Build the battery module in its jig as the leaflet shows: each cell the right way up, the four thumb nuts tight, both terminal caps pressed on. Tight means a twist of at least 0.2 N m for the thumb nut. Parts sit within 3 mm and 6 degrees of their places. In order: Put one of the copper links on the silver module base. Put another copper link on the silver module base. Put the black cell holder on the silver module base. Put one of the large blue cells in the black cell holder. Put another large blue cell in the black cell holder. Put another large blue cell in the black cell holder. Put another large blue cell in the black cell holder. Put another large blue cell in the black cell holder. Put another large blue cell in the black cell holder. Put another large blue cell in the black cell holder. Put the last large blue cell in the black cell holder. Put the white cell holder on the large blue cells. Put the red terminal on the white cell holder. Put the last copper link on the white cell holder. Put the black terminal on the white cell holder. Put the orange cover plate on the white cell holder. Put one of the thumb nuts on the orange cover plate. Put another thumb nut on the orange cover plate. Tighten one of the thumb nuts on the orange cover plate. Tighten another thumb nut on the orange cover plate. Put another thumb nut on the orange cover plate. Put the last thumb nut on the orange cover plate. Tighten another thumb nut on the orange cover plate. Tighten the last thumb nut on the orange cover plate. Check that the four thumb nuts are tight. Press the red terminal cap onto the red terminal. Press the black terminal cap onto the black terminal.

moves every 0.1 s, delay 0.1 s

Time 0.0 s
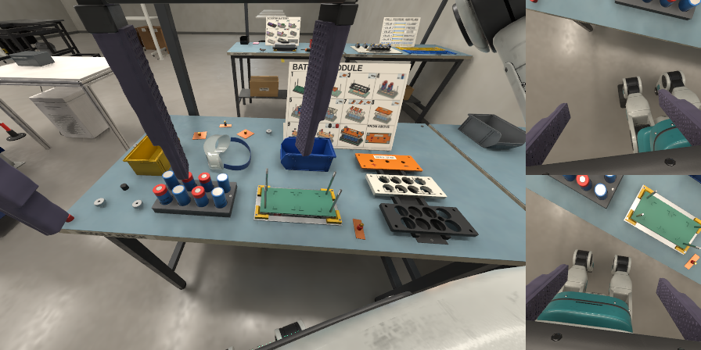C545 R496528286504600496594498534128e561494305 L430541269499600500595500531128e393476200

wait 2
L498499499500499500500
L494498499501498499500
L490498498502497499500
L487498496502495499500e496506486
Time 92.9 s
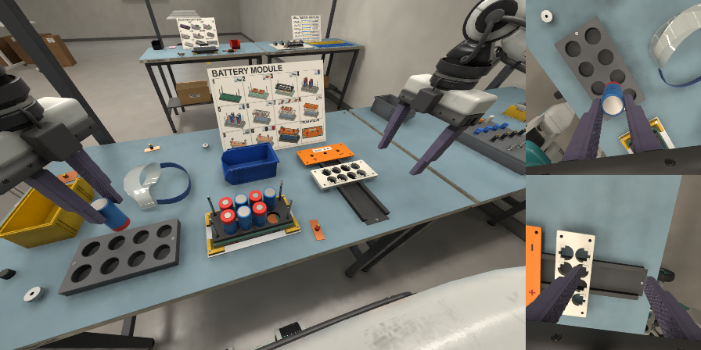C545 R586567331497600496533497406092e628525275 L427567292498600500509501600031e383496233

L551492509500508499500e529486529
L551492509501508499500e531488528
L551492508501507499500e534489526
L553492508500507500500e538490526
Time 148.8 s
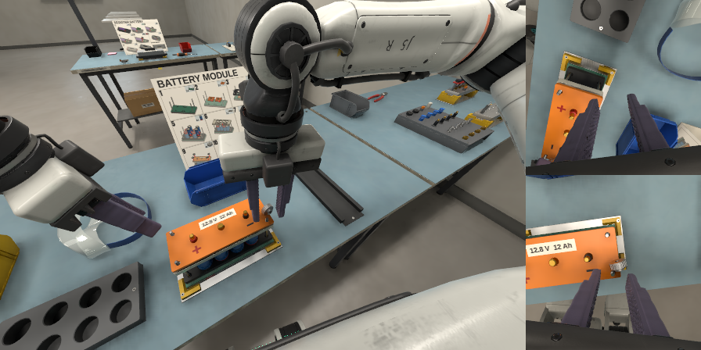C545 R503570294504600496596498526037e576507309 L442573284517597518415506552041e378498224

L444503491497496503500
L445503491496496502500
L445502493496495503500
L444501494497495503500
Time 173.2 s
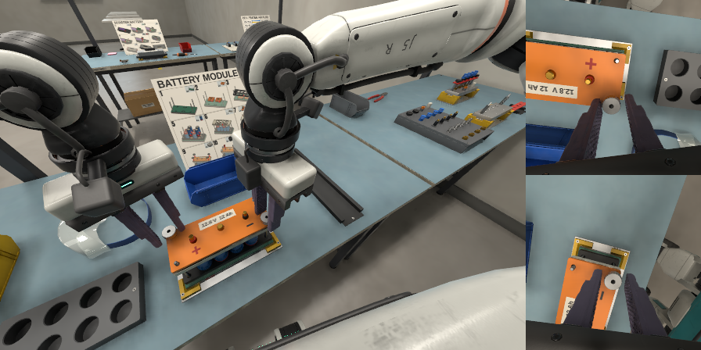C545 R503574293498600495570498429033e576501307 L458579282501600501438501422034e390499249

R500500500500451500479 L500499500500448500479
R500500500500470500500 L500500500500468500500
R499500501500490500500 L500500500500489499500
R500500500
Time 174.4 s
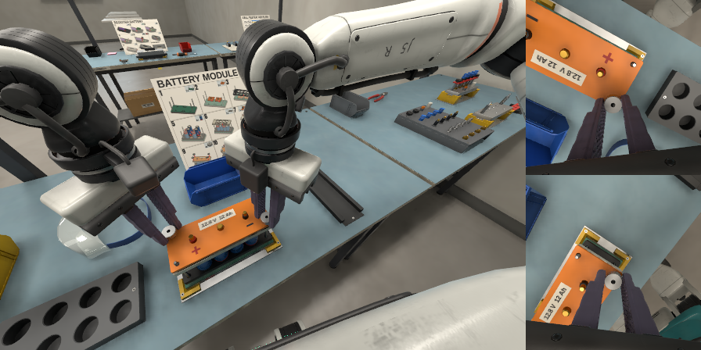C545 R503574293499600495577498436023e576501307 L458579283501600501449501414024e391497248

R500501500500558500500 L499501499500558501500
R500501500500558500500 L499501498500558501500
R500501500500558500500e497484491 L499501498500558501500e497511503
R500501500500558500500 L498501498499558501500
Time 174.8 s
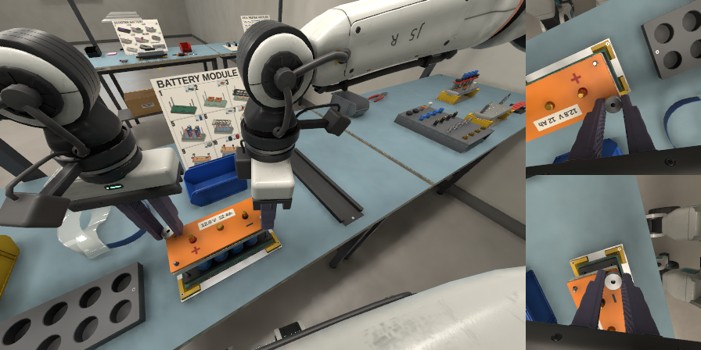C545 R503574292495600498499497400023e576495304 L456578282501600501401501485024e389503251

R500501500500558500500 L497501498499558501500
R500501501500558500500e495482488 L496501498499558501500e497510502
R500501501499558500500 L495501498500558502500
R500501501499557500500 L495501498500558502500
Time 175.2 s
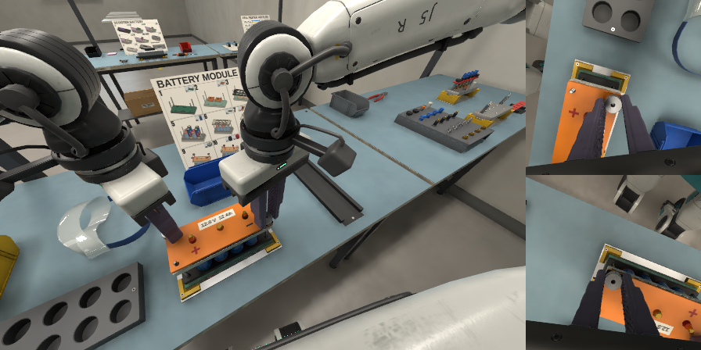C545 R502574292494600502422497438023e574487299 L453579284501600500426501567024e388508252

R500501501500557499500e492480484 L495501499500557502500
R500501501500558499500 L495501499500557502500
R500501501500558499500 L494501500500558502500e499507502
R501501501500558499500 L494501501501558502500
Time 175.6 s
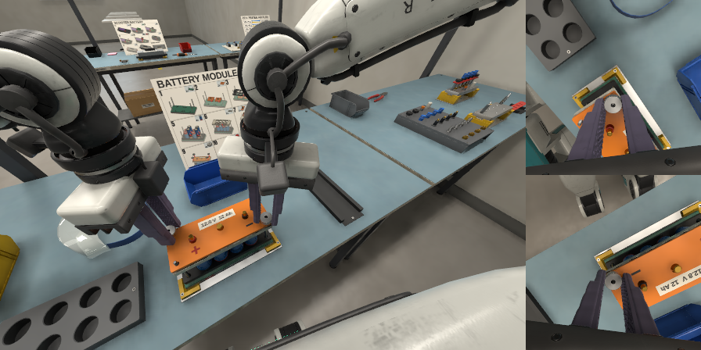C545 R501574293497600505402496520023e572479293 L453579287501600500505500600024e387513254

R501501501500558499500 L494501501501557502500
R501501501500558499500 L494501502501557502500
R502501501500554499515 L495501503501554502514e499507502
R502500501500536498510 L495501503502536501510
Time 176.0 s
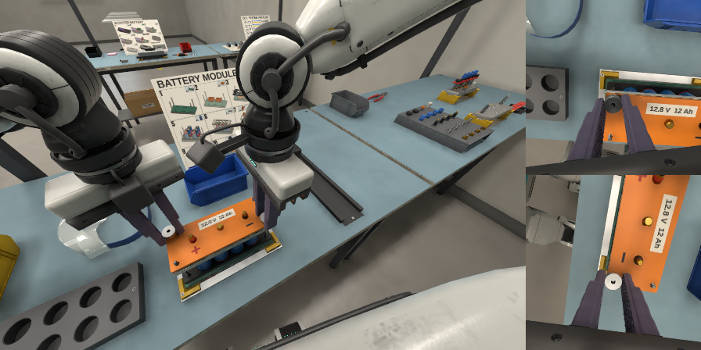C545 R501574294501600505454497589023e567471284 L455579289501600500580500560024e387518255

R502500501499516498500 L496500503501516501500
R502500501499505499500 L496500503501505502500
hold
R500500500
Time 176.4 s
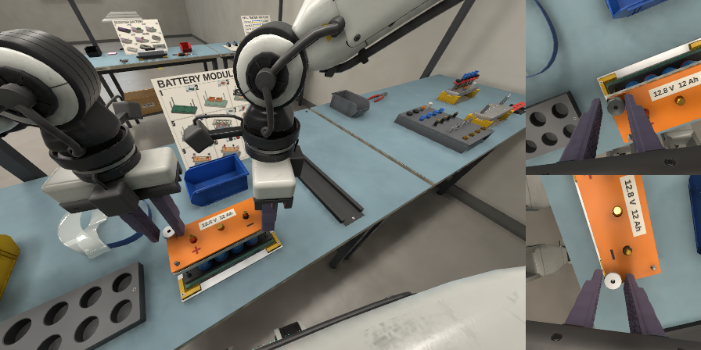C545 R502574294504600503487498599033e565468280 L455579289500600500596500529034e387519255

hold
hold
hold
R500500499501476500500 L501500500500475500500
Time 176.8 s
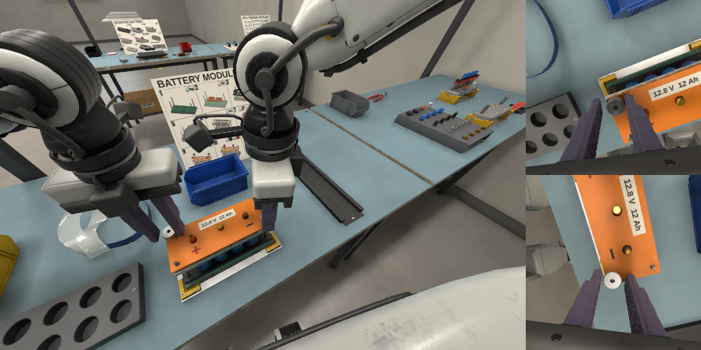C545 R502574294504600503487498599033e565468280 L455579289499600501596501529034e387518255

R500500499501451500500 L500501500500450499500
R500500500500443500500 L500501500500442499500e500490496
R500500500500443500500 L500500500500442500500
R500500500500443500500e510517519 L500499500500442500500
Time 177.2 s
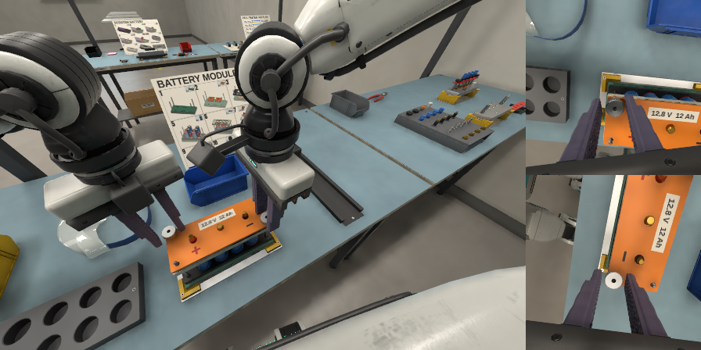C545 R501574293502600505434497575033e569473286 L453579289499600501563500577034e387516254

R501501500500443500500 L500499500500442499500
R500501500500443500500 L500499500500441499500
R500501500500443500500 L500500500500441500500e501488496
R500500500500443500500 L500500500500442500500
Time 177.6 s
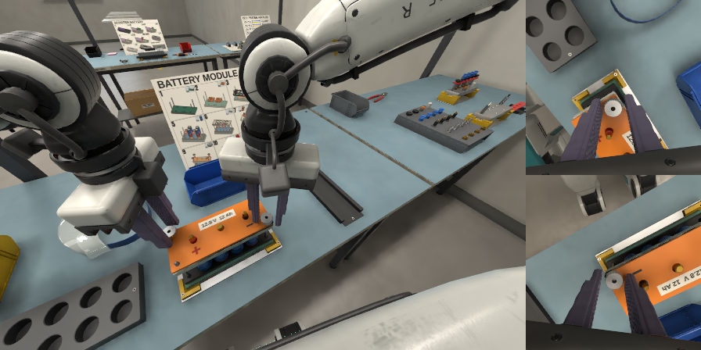C545 R502575292497600504400497498033e573482295 L452579286500600500479500598034e387512253

R500500500500443500500e504516511 L499500500500442499500
R500500500500443500500 L499500499500442499500
R500500500500442500500 L500499499500442500500e502486495
R500500500500442500500 L501499500500442500500
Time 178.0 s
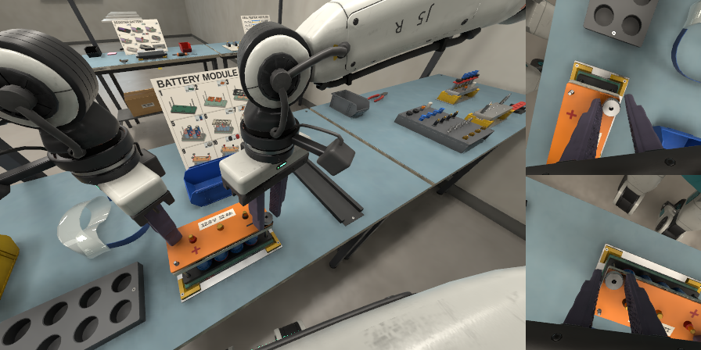C545 R502574292495600501429497429033e575490300 L453579283500600500417501555034e388507251

R500501500500443500500e502515509 L500500500500441500500
R499501500500443500500 L499500500500441499500
R499500500500443500500 L500500501500442499500e504486495
R500499500500443500500 L500500500499442500500
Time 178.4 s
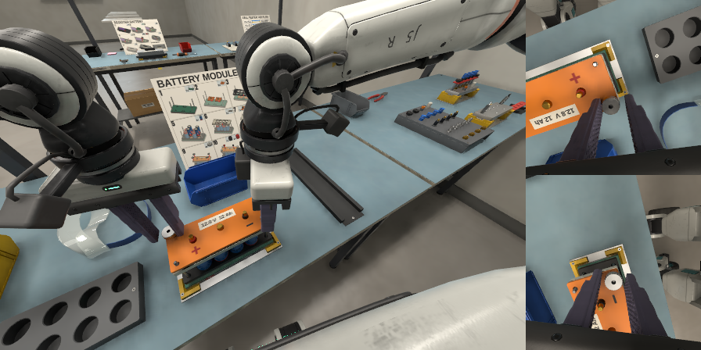C545 R503574292496600497510497401033e575497305 L456578282501600500405501469034e389502249

R501499501500443500500e502513506 L500500500499442500500
R501500500500442500500 L500500500500442500500
R500500500500446500479e500511505 L500499500500446500479
R500501500500467500500 L500500500500466500500
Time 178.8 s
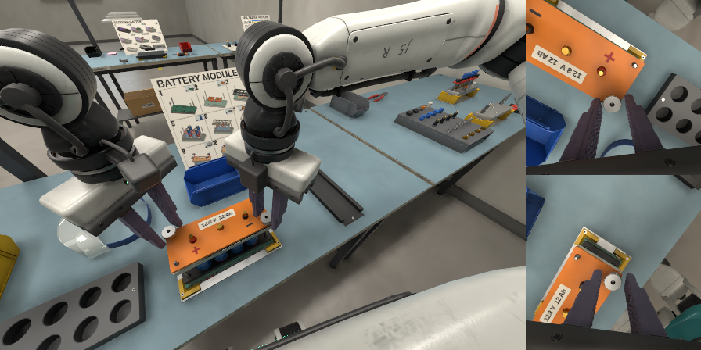C545 R503574293500600495589498454033e576503308 L459578284501600501475501403034e392496247

R500500500500489500500
R500500500 L500500500500499500500
hold
hold
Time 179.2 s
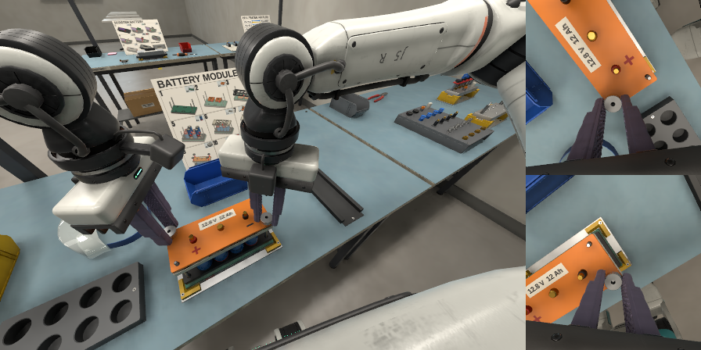C545 R503574294501600495598498482024e576505309 L459578285501600501505501400024e393494247

R500500500500504500500 L500500501500504500500
R500500500500525500500 L500500500500524500500
R500500500500547500500 L500500500500546500500
R500500500500556500500e500485493 L500500500500556500500e496511505
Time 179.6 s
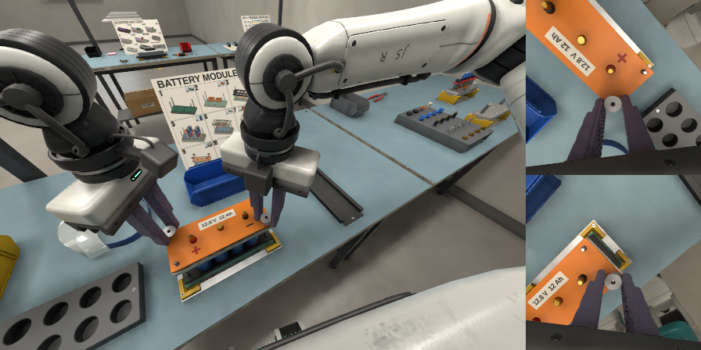C545 R503574293500600495590498457024e576504308 L459579284501600501479501402024e392495247

R500501500500557500500 L500500500500558500500
R499501500500558500500 L500500499500558500500
R499501500500558500500e499485492 L500501498500558500500
R499500500500558500500 L499501498500558500500
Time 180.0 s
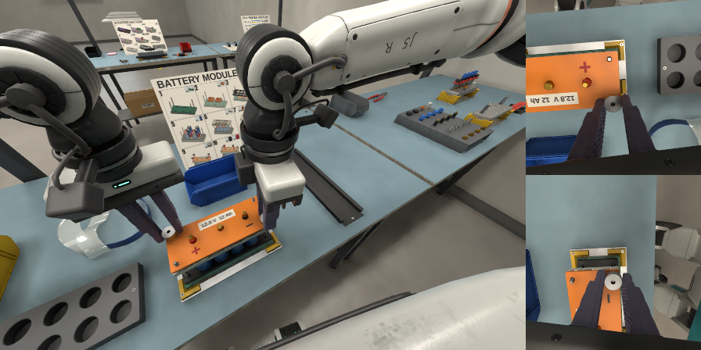C545 R503575292496600497524498403024e575498306 L457579282501600500411501454024e390501250

R499500501500558500500e499484490 L499501497500558500500e495511503
R500500501500558500500 L498501497500558501500
R500500501500558500500 L497501497500558501500
R500500502500558500500e497482488 L496501497499558501500e497510502
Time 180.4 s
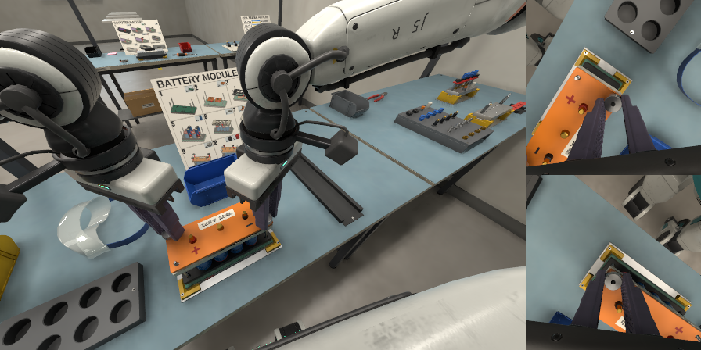C545 R502574292495600500450497414024e575491301 L454579283501600501404501529024e389506252

R500500502500557500500 L495501497499557502500
R501500502500557500500 L494500498500557502500
R501500502500558499500e495480484 L494500498500558502500
R501500502501558499500 L493500499500558503500
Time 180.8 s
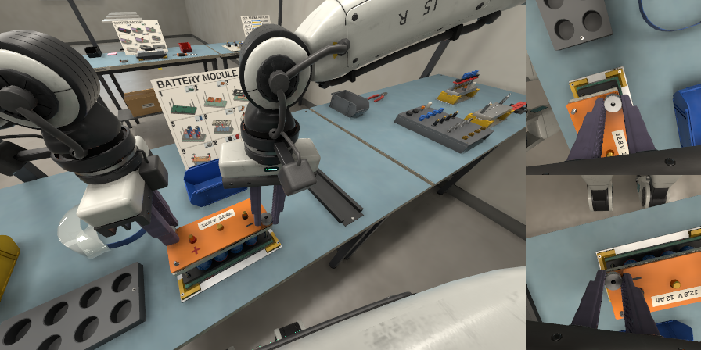C545 R501575292496600503401496483024e573484296 L453579285502600500462501592024e387511253

R501500502501558499500 L493500499500557503500e500507503
R501500502500558498500 L493500500501557503500e500506502
R502500501500558498500 L494500501501557502500e499508502
R502500501500558498500 L494500502501557502500e499508502
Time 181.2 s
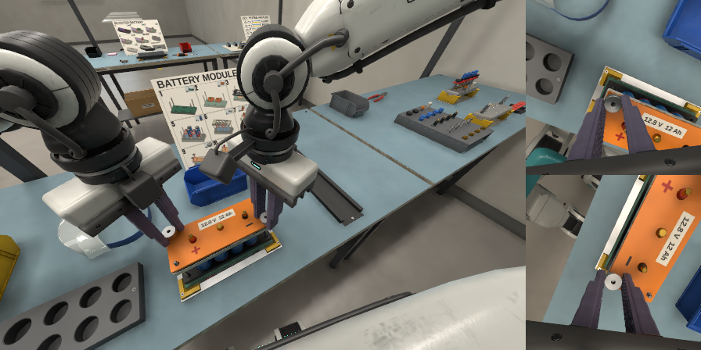C545 R501575293500600504433497574024e569475289 L454579288501600500557500582024e387515254

R502500501500554498514 L494500502501554502515e498507501
R502500500500536499509 L494500503502536502510
R502501500500517499500 L495500503502516502500
L498500501501505501500
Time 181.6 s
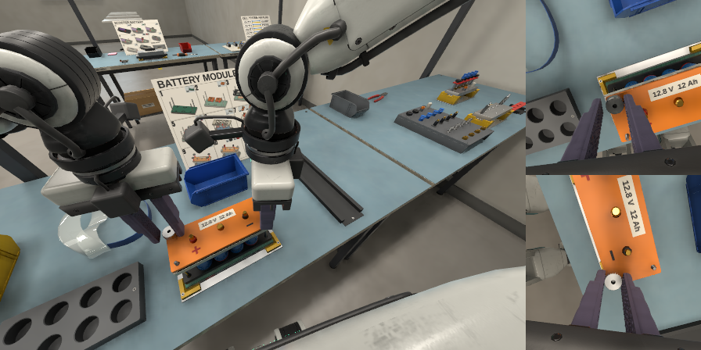C545 R501575294503600503492497600024e565468280 L455579289500600501595500531039e387519255

L501500500500501500500
hold
L500500500
hold
hold
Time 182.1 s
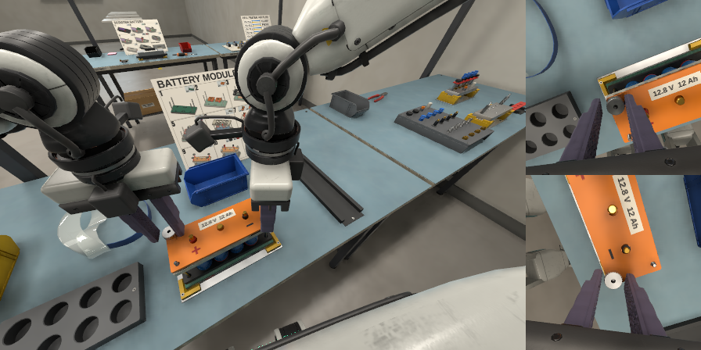C545 R502575294504600503494497600033e564468279 L455579289500600501596500529034e387519255

R500500500500475500500 L500500500500475500500
R500500500500451500500 L500500500500451500500
R500500500500443500500 L500500501500443500500e501489497
R500500500500442500500 L500500501500442500500
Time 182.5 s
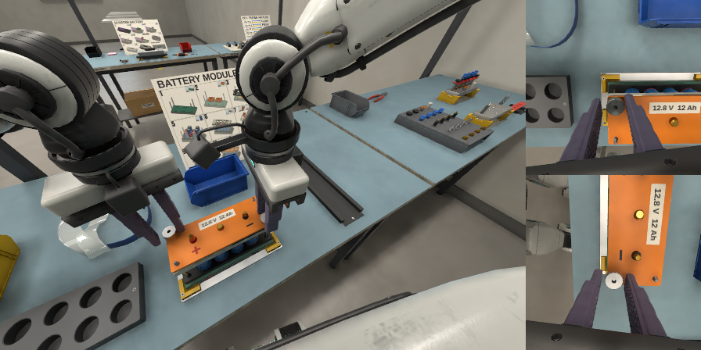C545 R501575293502600504449497586033e567471284 L453579289499600501572500569034e387518255

R500500500500442500500 L500500500500441499500
R500500500500442500500 L500501500500441499500
R500500500501442500500e507517515 L500500500500441500500e501488496
R500500500501442500500 L500499500500442500500
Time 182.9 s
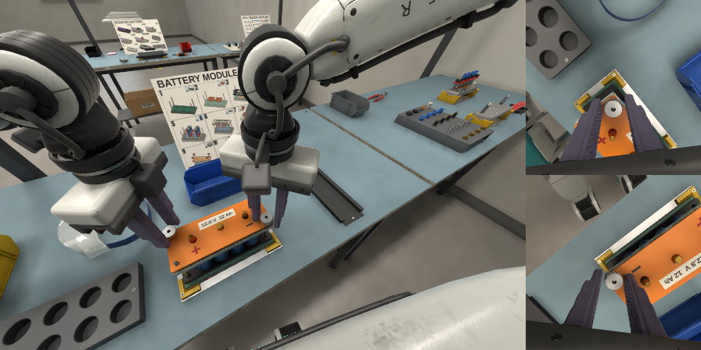C545 R501575293498600505401497514033e572480293 L452579286500600500490500600034e387514253

R500499500500441500500 L500499499500442499500
R500499501500441500500e505517513 L500500499500442499500e501489496
R500499501500442500500 L500500500500442500500
R500500500500442500500 L500500500500441500500
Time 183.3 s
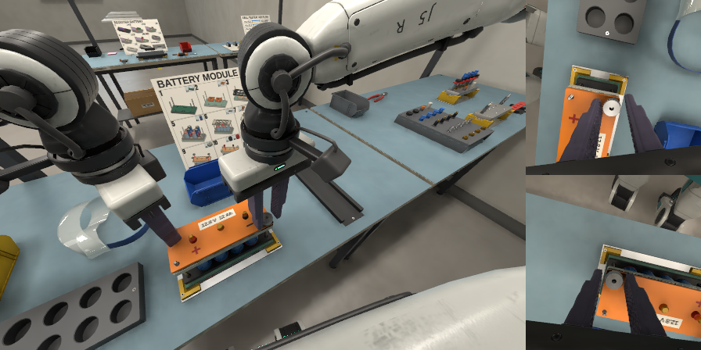C545 R502574292495600502427498431033e575488299 L453579283500600500417500555034e388508252

R499500500500442500500e502516510 L500500501500441499500e503488496
R499500500500442500500 L500500500500442499500
R499500500500442500500 L500500499500442500500
R500501500500442500500e501514507 L500500500500442500500e505487496
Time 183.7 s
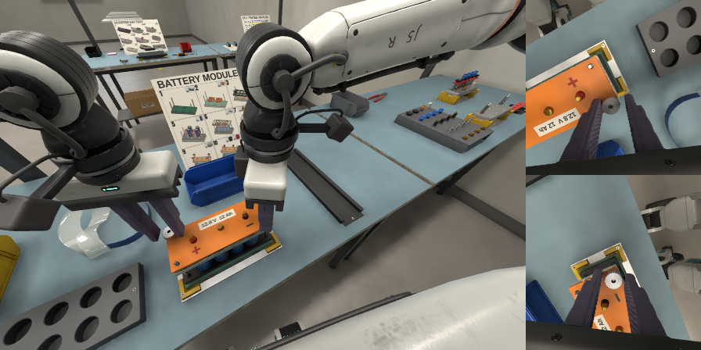C545 R503574292495600497508498400033e576496304 L456579282501600500405501469034e389503250

R501501500500442500500 L500500500500442500500
R501500500500442500500 L500500500500442499500
R500499500500441500500e499512506 L500500500500441499500e507485494
R499499500500445500479 L501500500499445500479
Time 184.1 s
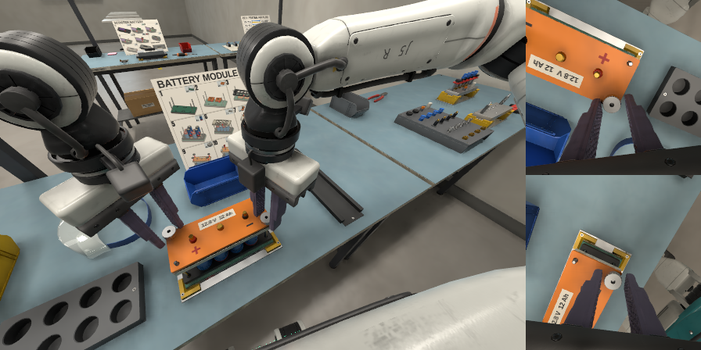C545 R503574293499600495582498443033e576503308 L459579283501600501464502407034e391498248

R500500499500467500500 L501500500499467500500
R500501500500489500500 L500500501500489500500
hold
hold
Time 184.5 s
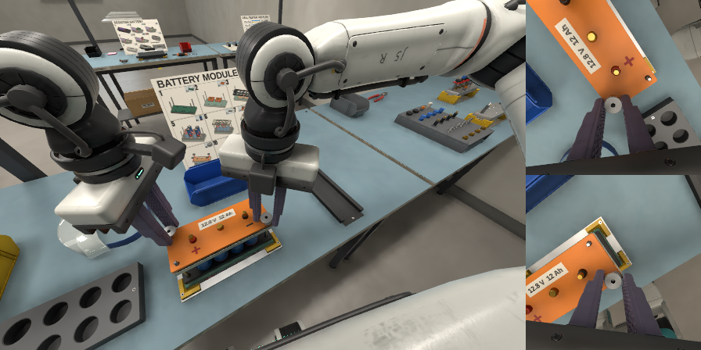C545 R503574294501600495598498481024e576506309 L459579285501600501505501400024e393494247

hold
R500500500500504499500 L500500500501504500500
R500500500500525499500 L499500500501525500500
R500500500500547500500e500487494 L499500500500547500500
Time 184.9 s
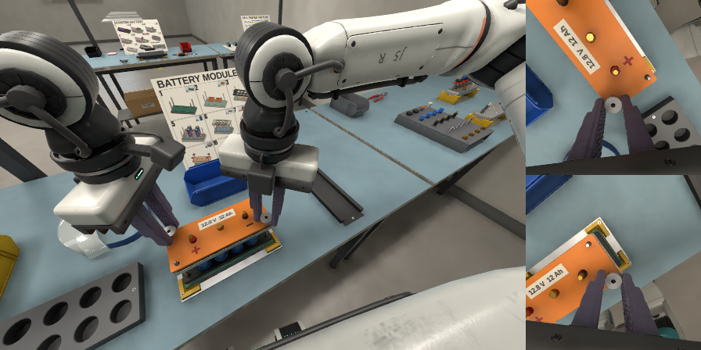C545 R503574293501600495597498474024e576505309 L459579285501600501497501400024e393494247

R500500500500556500500 L499500500500556500500
R500500501500557500500 L499499500500557500500
R500500500500557500500e499485493 L499499499501557500500e496511503
R500500500500558500500 L499499499501558500500
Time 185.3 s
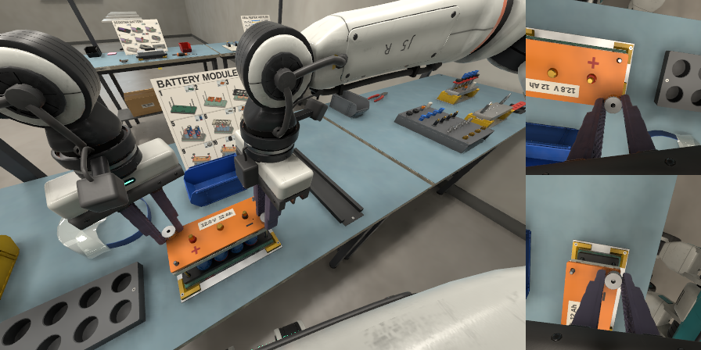C545 R503574293496600495545498411024e576500306 L458579282501600500424501435024e390500249

R500500500500558500500 L498499498500558501500
R500500500500558500500e497484491 L497499498500558501500
R500500500500558500500 L497500498500558501500
R500500500500557499500e497483489 L497500498500558501500e497510502
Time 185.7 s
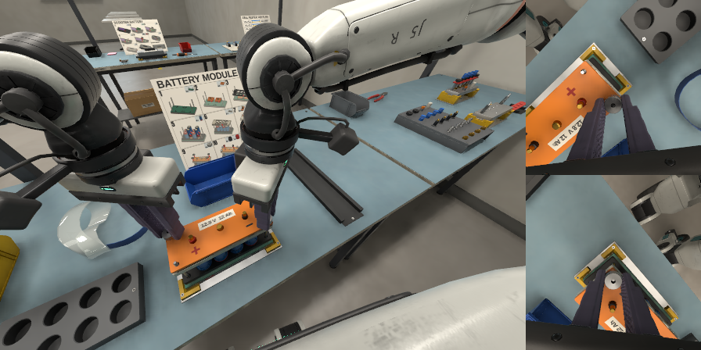C545 R502575292494600500459497409024e575493303 L455579282501600500402501518024e388506251

R500500500499557499500 L496500498500558501500
R500500500500558500500e496482487 L496499498500558502500
R500500500500558500500 L495500499500558502500
R501500500500558500500 L495500499500558502500
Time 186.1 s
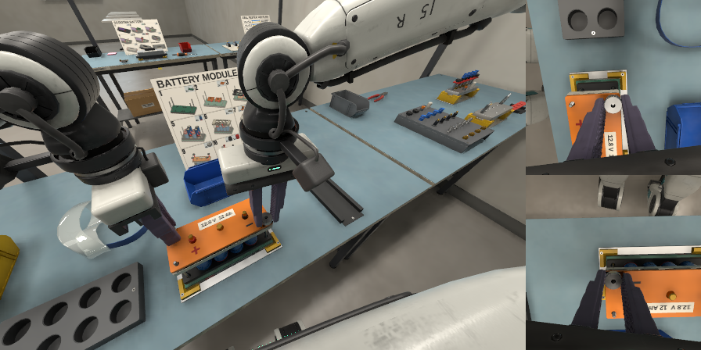C545 R501574292496600504404497473023e573486298 L453579285502600500452501588024e387510252

R501500500500558499500e493480482 L495500499500557502500e500507503
R501500500500557499500 L495499500501557502500e500505502
R501500500500557499500 L495499500501558502500e500508503
R501500500500558499500 L495499500501558502500e500509503
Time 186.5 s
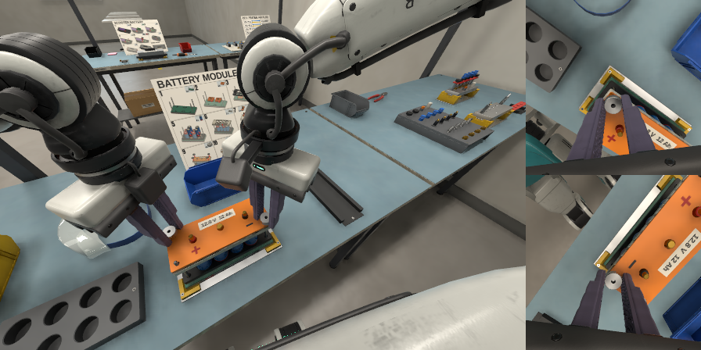C545 R501575293499600505412497548023e571478291 L453579287501600500526500596024e387515254

R501500500500558499500 L495499500501558502500e500507502
R502500500500554499514 L496500500501554502515e500506502
R502500500500536499509 L496500501501536502509
R502500500500516499500 L496500501501516501500
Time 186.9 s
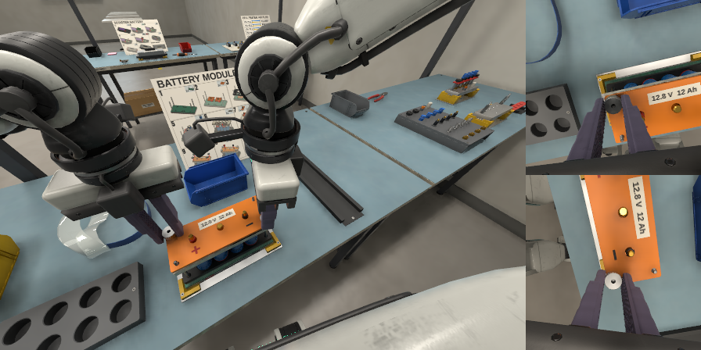C545 R501574294503600504486497599023e566469281 L456579289500600500593499537024e387518255

R502500500499505499500 L496500501500505501500
hold
hold
hold
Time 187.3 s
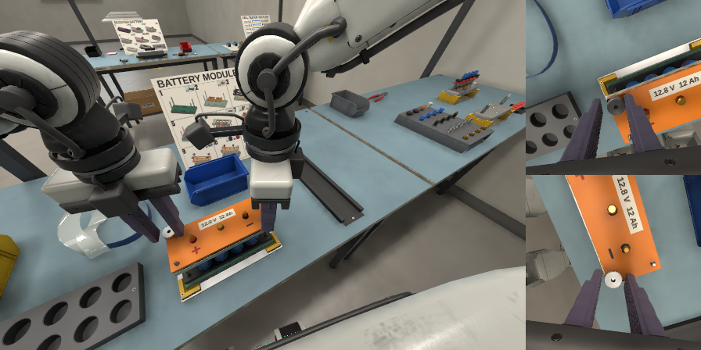C545 R502574294504600502495498600032e565468280 L455579289500600500596500528033e387519255

hold
hold
R500500499501475500500 L501500500500475500500
R500500499501450500500 L501499500500451500500
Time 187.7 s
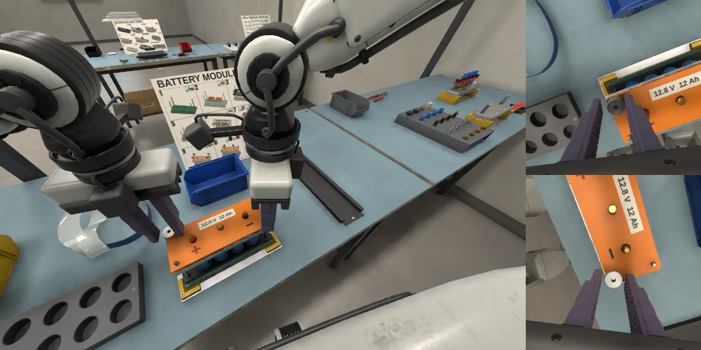C545 R502574294504600502494498600032e565468280 L455579289500600500596500529033e387519255

R500500500500442500500 L501499500500443500500e500489497
R499500500500442500500 L500500500500442500500
R499500500500442500500 L500500500500441500500
R500501500500442500500 L500500500500441499500e500491496
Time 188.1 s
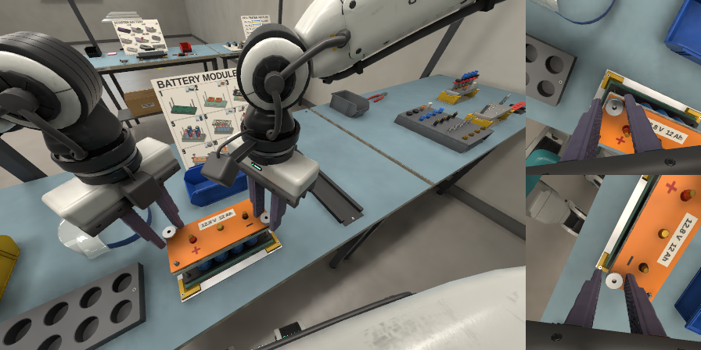C545 R501575293500600505416497555032e570476289 L452579288499600500535500594033e387515254

R500501501500442500500 L500500500500441499500
R500500500500442500500e505517514 L499499499500442500500
R500500500500442500500 L499500499500442500500
R500500500501442500500 L500500500500442500500e501487495
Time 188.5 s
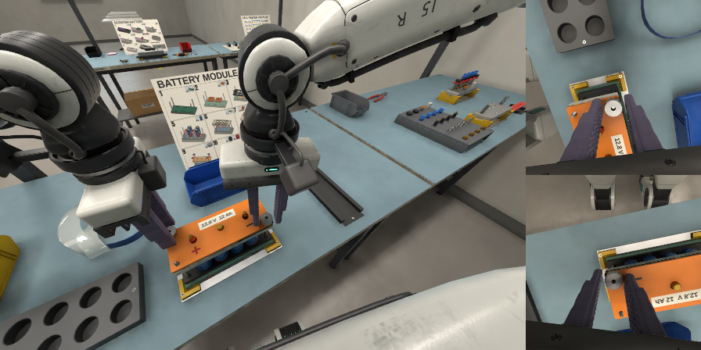C545 R502575292496600503405497469032e573485297 L452579284500600500449500586033e388511253

R500500500500442500500 L500500500500442499500
R500500500500442500500e503516511 L500499500500441500500
R500501500500442500500 L500499501500441500500
R500501500500442500500 L500499501500442500500
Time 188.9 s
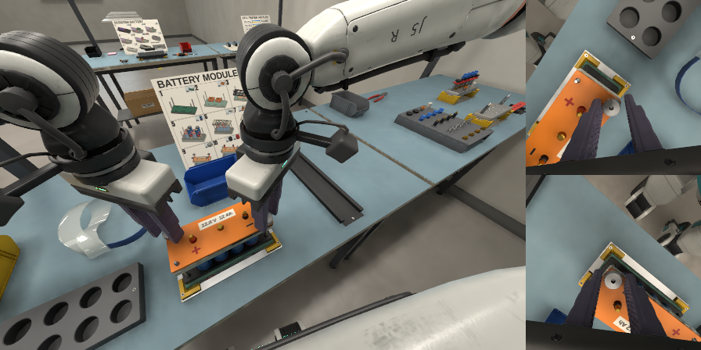C545 R502575292495600500464498407032e575492302 L454579282500600500401500513033e388506251

R500501500500442500500e502515508 L500500500500442499500e503488494
R500500500500442500500 L500500500500442500500
R500500500500441500500 L500500499500442500500
R501500501500441500500e501513506 L501500500500442500500
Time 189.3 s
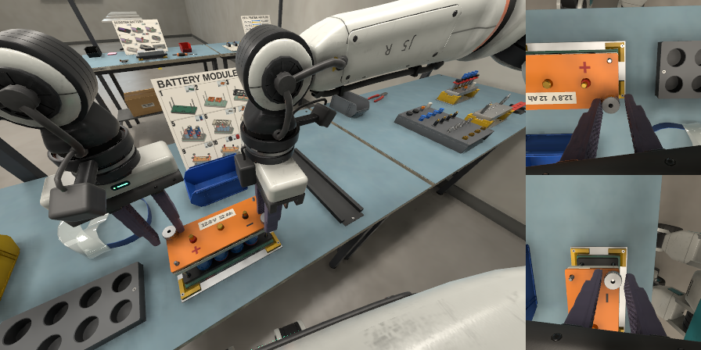C545 R503575293497600496550498413032e576499306 L457579282501600500427501432033e390501249

R500500501500442500500 L500500500500441500500
R500499499500446500479 L500499500500445499479e506485494
R500500500500467500500 L500499500500467499500
R500500500500489500500 L500500499500489500500
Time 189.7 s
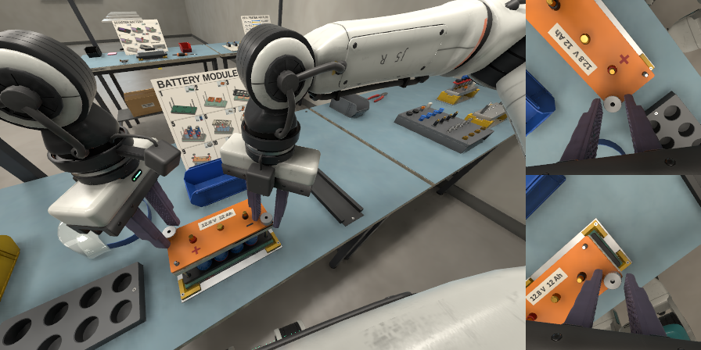C545 R503575293501600495596498471032e576505309 L459579284501600501495501400033e392495247

R501500500500498499500
hold
hold
R501500500500505500500 L500500500499504500500
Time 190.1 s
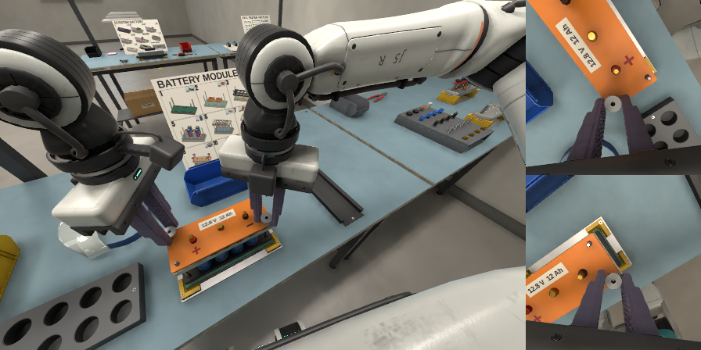C545 R503575293501600495598498482023e576506309 L459579285501600502505502400024e392494246

R501500500500525500500 L500500499499525500500
R501501500500546499500e499488495 L500500499500547501500
R501501500500556499500 L500500499500556501500
R501501500500559500500 L500500499500558500500
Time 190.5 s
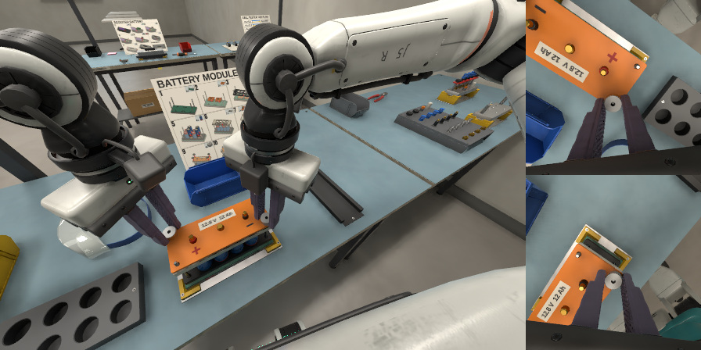C545 R503575293499600494579497439023e576504308 L459578283501600501458501409024e391497248

R500501500500559500500e499484492 L500500499499558500500e495512504
R500501500500558500500 L499500498499558500500
R500501500500558499500 L499500498500558501500
R500500500500558499500e497483491 L498500498500558501500
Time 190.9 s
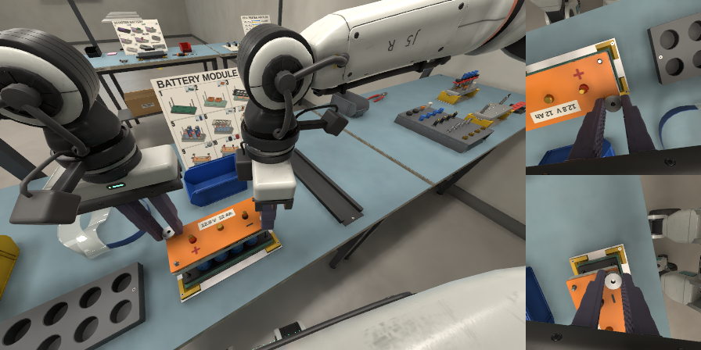C545 R503575292495600497503497400023e576497305 L456578282501600500403501474024e389502250

R500500500500559500500 L497500497499558501500
R500500500500558500500 L497500497499558501500e497511503
R500500500500558500500 L496500498499559502500
R500500500500558500500e496481487 L496500498500559502500
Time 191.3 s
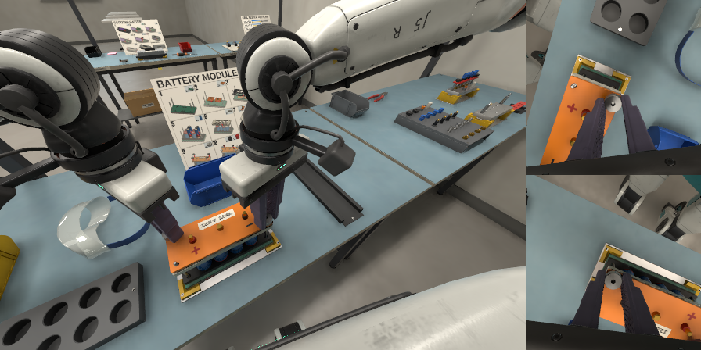C545 R502575292494600501432497426023e575490301 L454579283502600500413501549024e388508252

R500501500500558500500 L495500499500558502500
R500501500499558500500 L494500499500558502500e499507502
R501501500499558500500 L494500500500558502500e499505501
R501501500500558500500 L494500501501558502500
